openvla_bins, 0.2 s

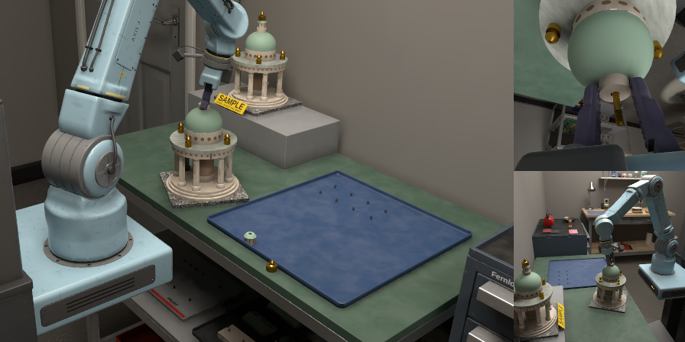R -121 -171 1556, -27 87 42, -7 42 -91, 27. Camera 729, 5 -91 -42

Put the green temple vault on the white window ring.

128 129 129 127 128 128 150
